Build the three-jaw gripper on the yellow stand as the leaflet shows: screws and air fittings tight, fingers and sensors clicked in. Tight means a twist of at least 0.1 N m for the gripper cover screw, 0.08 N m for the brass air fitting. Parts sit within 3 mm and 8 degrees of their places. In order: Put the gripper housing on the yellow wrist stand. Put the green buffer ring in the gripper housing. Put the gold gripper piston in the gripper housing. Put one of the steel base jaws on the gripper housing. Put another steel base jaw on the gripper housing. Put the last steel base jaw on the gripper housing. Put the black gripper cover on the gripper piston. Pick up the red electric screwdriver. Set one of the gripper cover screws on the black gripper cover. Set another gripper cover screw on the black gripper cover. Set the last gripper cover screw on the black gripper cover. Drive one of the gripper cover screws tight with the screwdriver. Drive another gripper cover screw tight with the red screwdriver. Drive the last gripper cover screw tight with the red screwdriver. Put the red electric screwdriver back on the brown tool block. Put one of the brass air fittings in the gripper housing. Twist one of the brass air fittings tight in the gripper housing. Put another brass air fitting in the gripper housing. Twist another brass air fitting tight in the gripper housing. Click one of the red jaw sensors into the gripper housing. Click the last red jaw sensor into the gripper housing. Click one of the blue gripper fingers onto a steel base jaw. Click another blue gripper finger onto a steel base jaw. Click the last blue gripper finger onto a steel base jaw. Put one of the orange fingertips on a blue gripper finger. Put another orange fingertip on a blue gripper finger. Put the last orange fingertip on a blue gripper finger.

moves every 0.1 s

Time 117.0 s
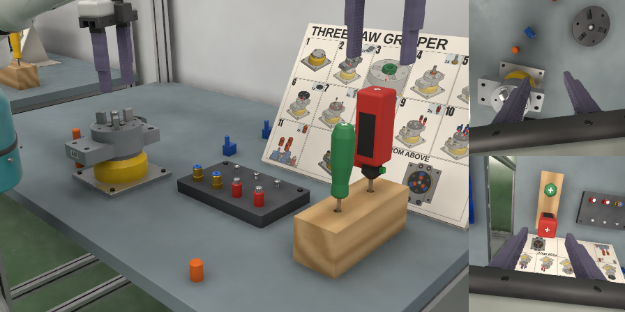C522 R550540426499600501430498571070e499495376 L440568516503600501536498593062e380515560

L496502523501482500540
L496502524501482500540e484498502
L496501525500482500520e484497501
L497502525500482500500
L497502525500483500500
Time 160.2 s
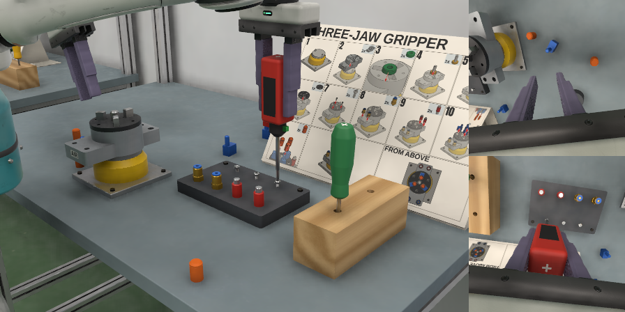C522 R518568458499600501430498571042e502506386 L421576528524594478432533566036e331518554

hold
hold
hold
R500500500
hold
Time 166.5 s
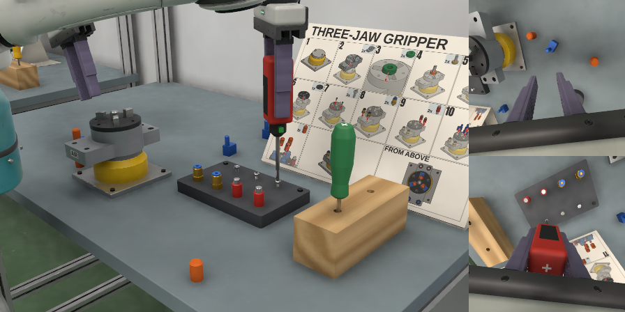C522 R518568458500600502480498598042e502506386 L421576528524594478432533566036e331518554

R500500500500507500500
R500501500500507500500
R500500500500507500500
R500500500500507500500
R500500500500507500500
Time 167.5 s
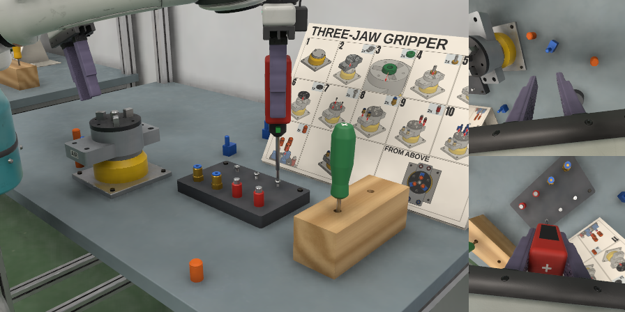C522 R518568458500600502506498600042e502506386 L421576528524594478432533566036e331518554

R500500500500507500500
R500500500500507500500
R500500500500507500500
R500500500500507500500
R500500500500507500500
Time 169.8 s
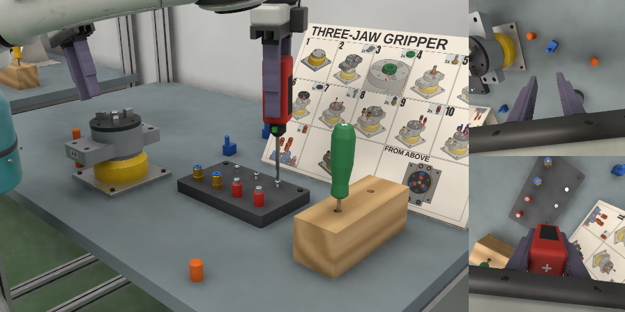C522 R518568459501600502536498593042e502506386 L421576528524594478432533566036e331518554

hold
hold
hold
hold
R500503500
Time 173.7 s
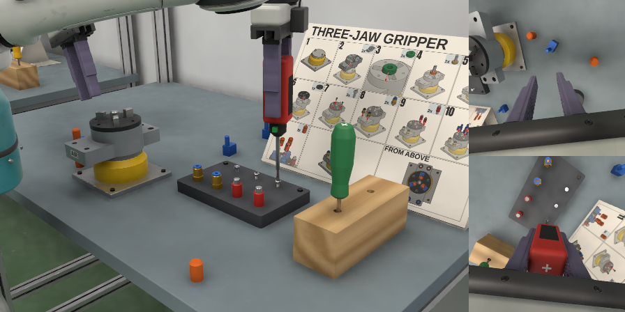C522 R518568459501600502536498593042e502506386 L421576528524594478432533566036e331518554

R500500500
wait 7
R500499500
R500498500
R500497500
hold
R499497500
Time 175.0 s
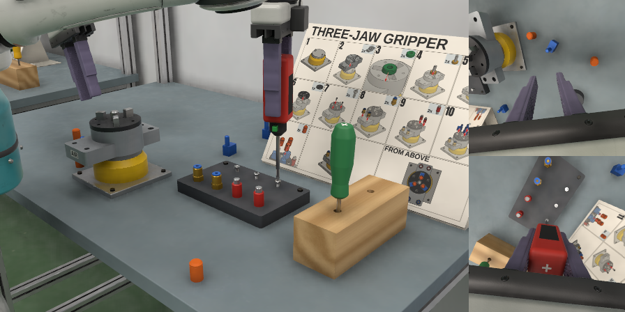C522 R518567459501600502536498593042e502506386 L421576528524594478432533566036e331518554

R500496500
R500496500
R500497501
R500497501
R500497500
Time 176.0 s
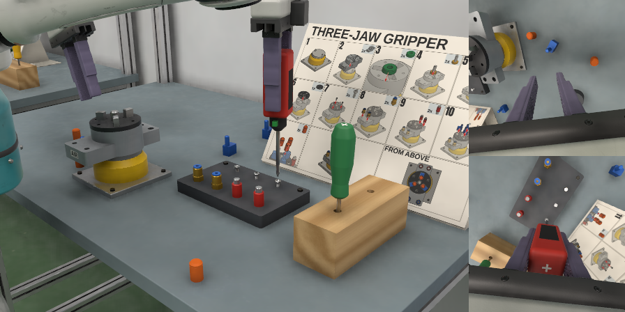C522 R518565459501600502536498593042e502505386 L421576528524594478432533566036e331518554

R500497500
R499497500
R499497500
R500497500
R500497500
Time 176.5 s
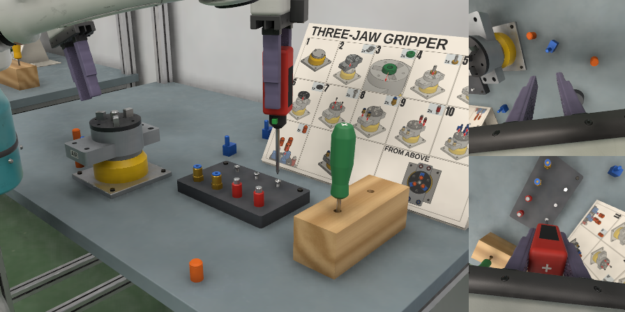C522 R518564459501600502536498593042e501505386 L421576528524594478432533566036e331518554

R500497500
R500497500
R500497500
R500497500
R500497500
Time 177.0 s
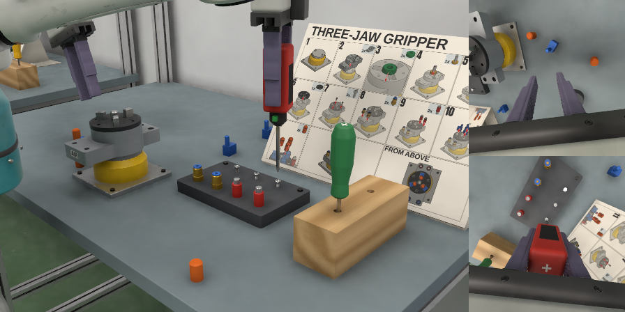C522 R518563459501600502536498593042e501505386 L421576528524594478432533566036e331518554

hold
hold
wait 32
R500498499
R500496499
R500495500
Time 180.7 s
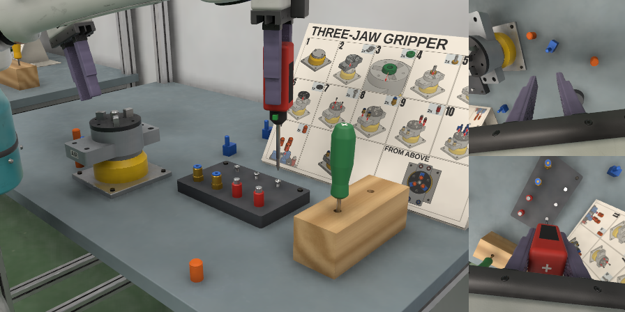C522 R519562459501600502536498593042e501504386 L421576528524594478432533566036e331518554

R500494500
R500495500
R500495500
R500495500
R500495501
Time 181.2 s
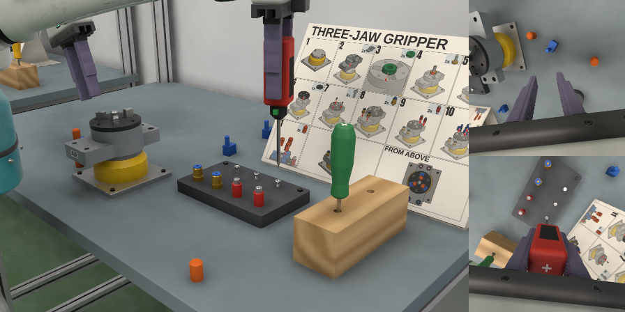C522 R519560459501600502536498593042e501503387 L421576528524594478432533566036e331518554

R499495500
R500495500
R500495500
R500495500
R500496499
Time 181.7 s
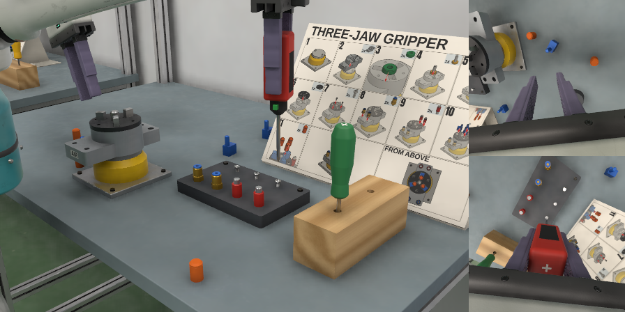C522 R519558459501600502536498593042e501502387 L421576528524594478432533566036e331518554

hold
hold
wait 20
R499501501
R499502501
R499503501
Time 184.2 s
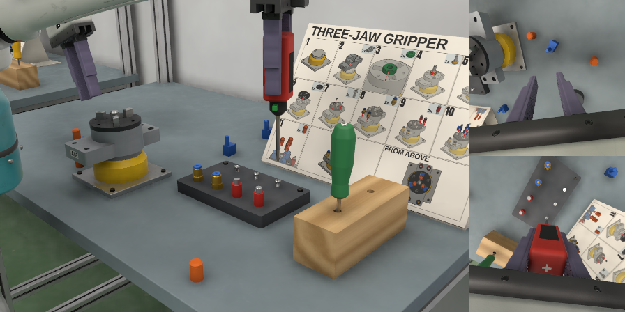C522 R518558459501600502536498593042e501503387 L421576528524594478432533566036e331518554

R499503500
R499503500
R499502500
R499502500
R500502499
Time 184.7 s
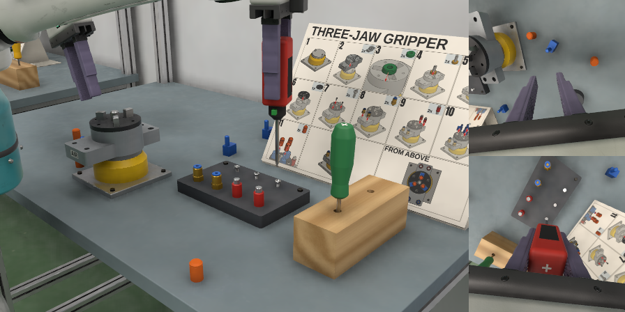C522 R518560459501600502536498593042e501504387 L421576528524594478432533566036e331518554

R500503500
R500503500
R500502501
R500502500
R500502500
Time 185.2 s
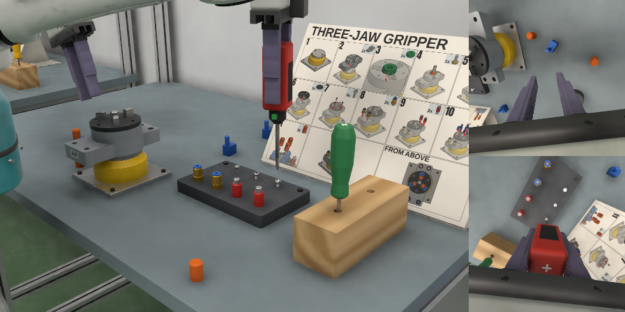C522 R518562459501600502536498593042e501505387 L421576528524594478432533566036e331518554

R500502500
R500502500
R500502500
R499502499
R499502499
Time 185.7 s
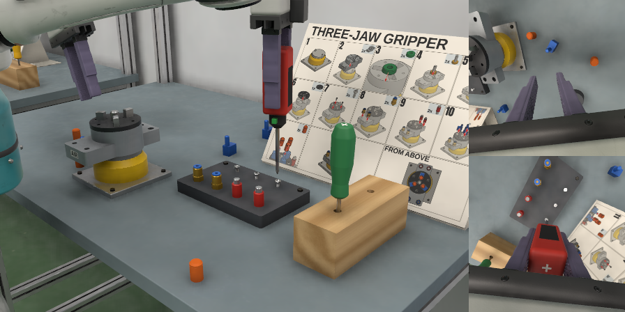C522 R518564459501600502536498593042e502506386 L421576528524594478432533566036e331518554

R499502500
R499502500
R499502500
R500503500
R500503500
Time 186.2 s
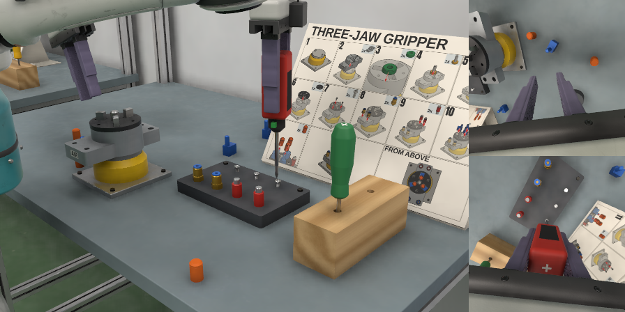C522 R518566459501600502536498593042e502506386 L421576528524594478432533566036e331518554

R500502500
hold
hold
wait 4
R499500500
R499501500
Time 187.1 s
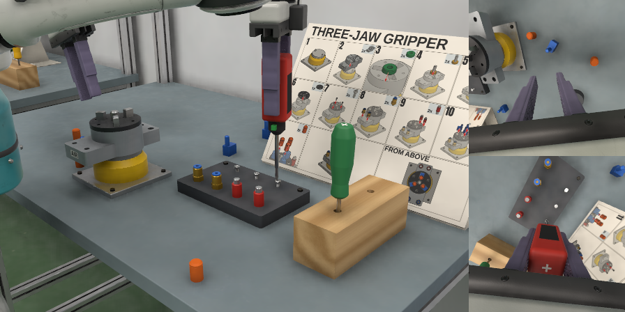C522 R518567459501600502536498593042e502507386 L421576528524594478432533566036e331518554

R500501500
hold
hold
R500500500
hold
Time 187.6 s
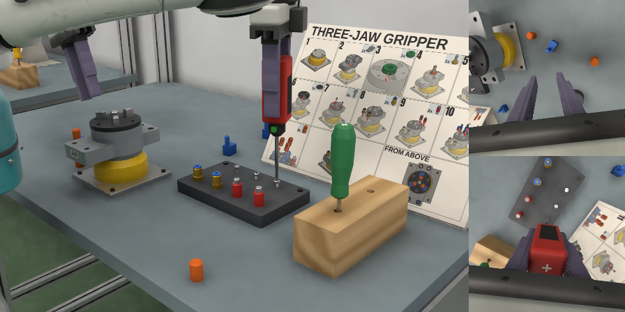C522 R518567459501600502536498593042e502507386 L421576528524594478432533566036e331518554

R500500500
R500501500
hold
hold
R500499500
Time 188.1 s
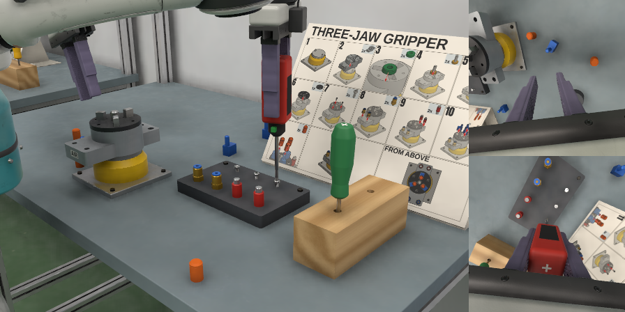C522 R518568459501600502536498593042e502507386 L421576528524594478432533566036e331518554

hold
hold
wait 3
R500498500
R500497500
hold
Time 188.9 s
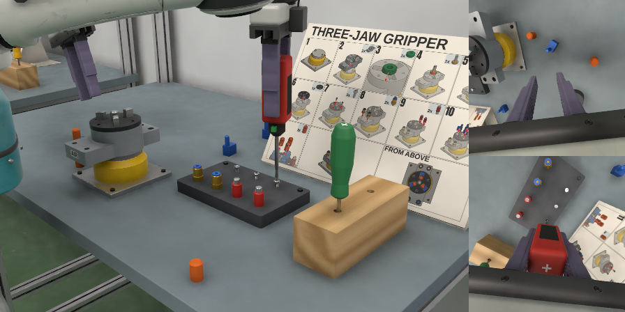C522 R518567459501600501536498593042e502507386 L421576528524594478432533566036e331518554

R500497500
hold
hold
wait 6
R500500500
R500501500
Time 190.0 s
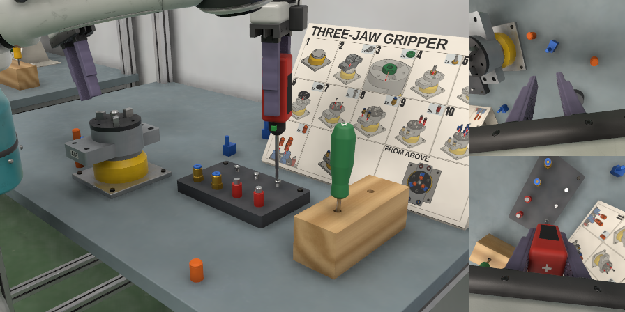C522 R518567459501600502536498593042e502507386 L421576528524594478432533566036e331518554

R500501500
R500501500
R500501500
R500501500
hold
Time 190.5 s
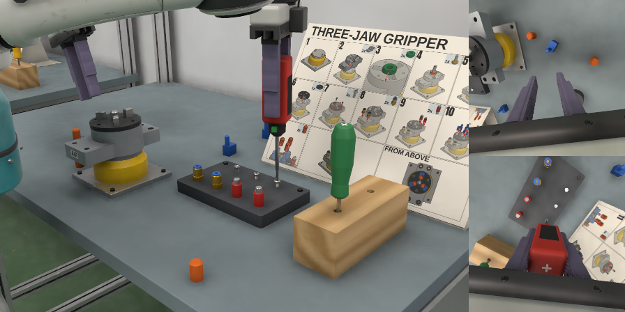C522 R518568459501600502536498593042e502507386 L421576528524594478432533566036e331518554

hold
hold
hold
hold
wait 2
R500500500
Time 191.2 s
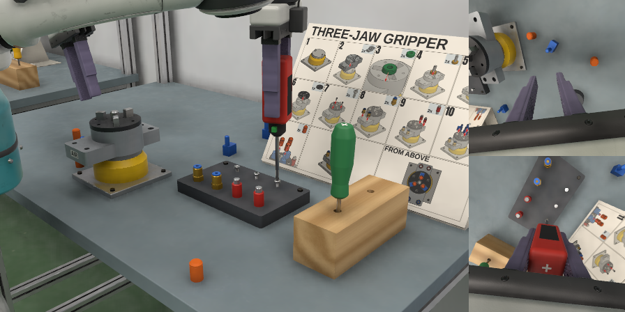C522 R518568459501600502536498593042e502507386 L421576528524594478432533566036e331518554

hold
hold
R500499500
R500498500
hold
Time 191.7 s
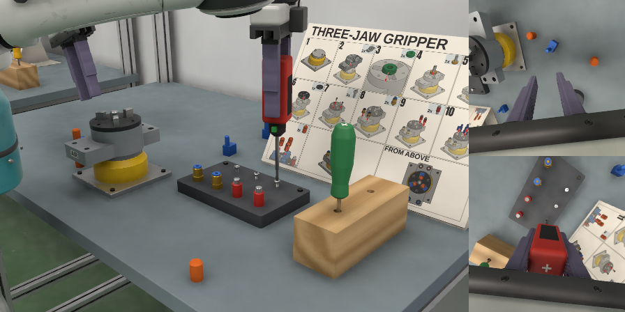C522 R518567459501600501536498593042e502507386 L421576528524594478432533566036e331518554

R500497501
hold
hold
hold
hold
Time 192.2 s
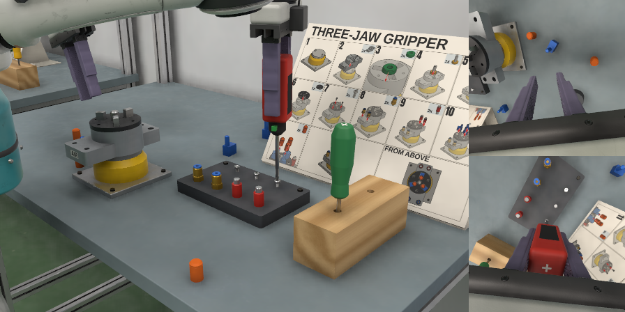C522 R518567459501600502536498593042e502507386 L421576528524594478432533566036e331518554

hold
hold
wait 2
R500500500
R500501500
R500501500
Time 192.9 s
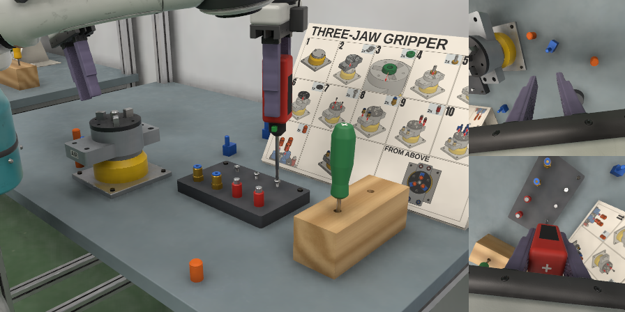C522 R518567459501600502536498593042e502507386 L421576528524594478432533566036e331518554

R500501500
R500501500
hold
hold
hold
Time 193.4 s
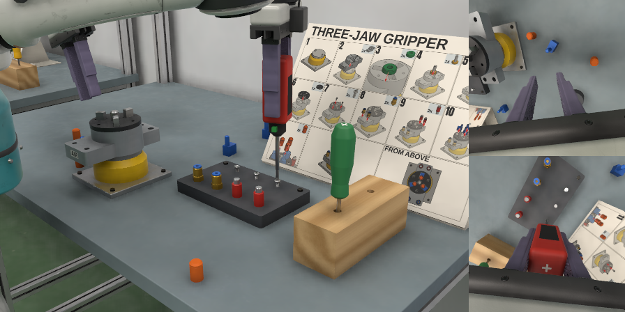C522 R518568459501600501536498593042e502508386 L421576528524594478432533566036e331518554

hold
hold
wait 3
R500500500
hold
hold
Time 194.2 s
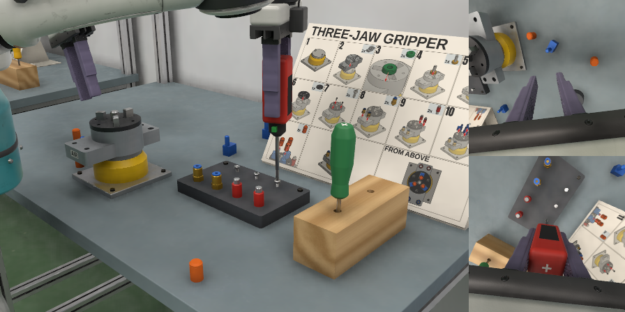C522 R518568459501600501536498593042e502508386 L421576528524594478432533566036e331518554

R500499500
R500498500
R500497500
hold
R501498500
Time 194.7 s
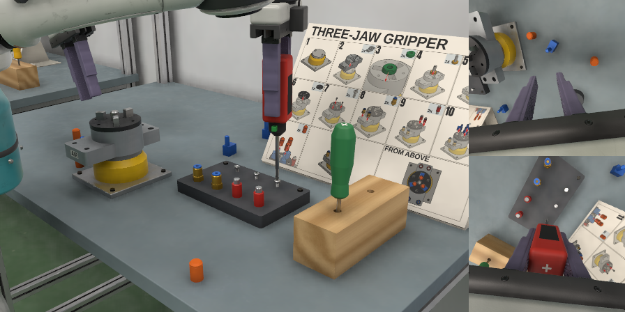C522 R518567459501600501536498593042e502507386 L421576528524594478432533566036e331518554

hold
R501498500
hold
hold
R500499500
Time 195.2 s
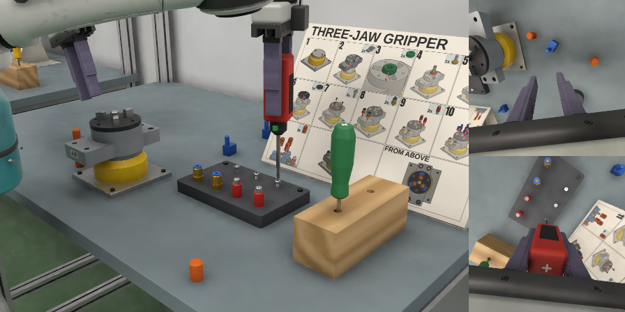C522 R519567459501600502536498593042e502507386 L421576528524594478432533566036e331518554

hold
R500500500
hold
R500501500
R500501500
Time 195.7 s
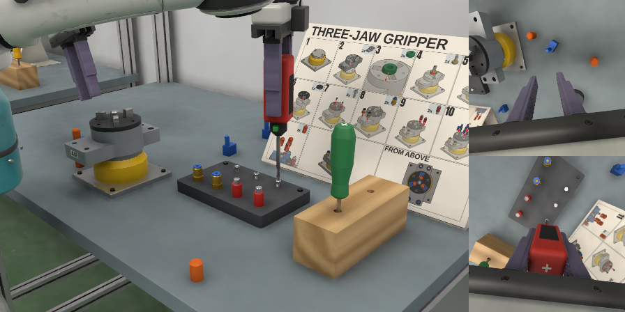C522 R519567459501600502536498593042e502508386 L421576528524594478432533566036e331518554

R500501500
R500501500
hold
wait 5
R500500500
hold
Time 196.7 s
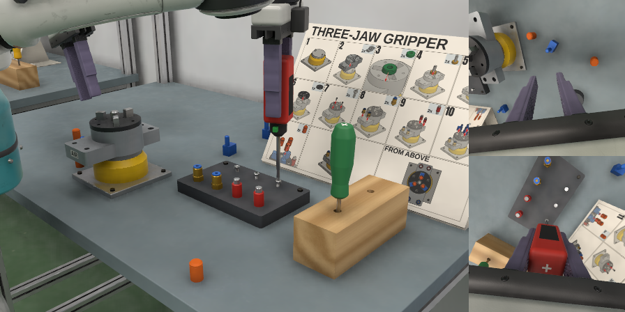C522 R519568459501600501536498593042e502508386 L421576528524594478432533566036e331518554

hold
hold
hold
R500499500
hold
R500498500
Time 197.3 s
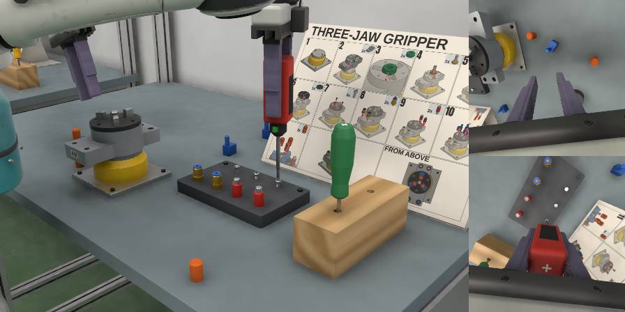C522 R518567459501600502536498593042e502508386 L421576528524594478432533566036e331518554

R500497500
hold
R500498500
R500499499
hold
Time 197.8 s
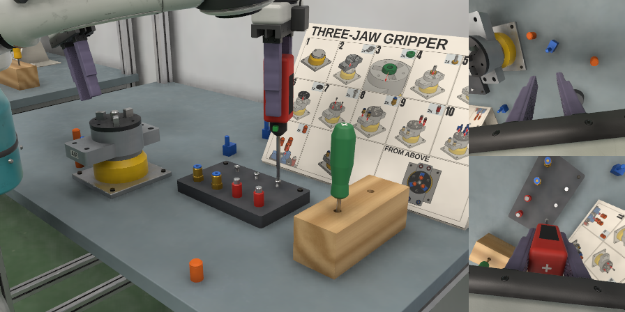C522 R519567459501600502536498593042e502507386 L421576528524594478432533566036e331518554

hold
hold
hold
hold
R500500500
R500501500
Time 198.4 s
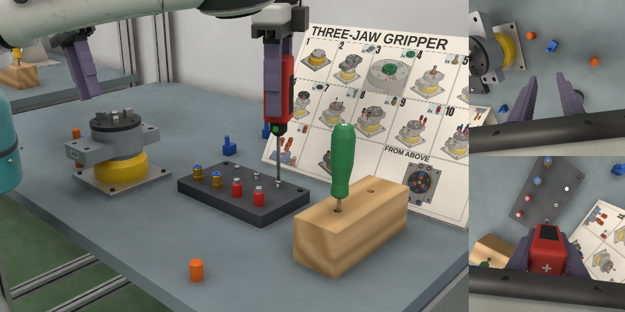C522 R519567459501600502536498593042e502508386 L421576528524594478432533566036e331518554

hold
R500501499
hold
hold
R500501500
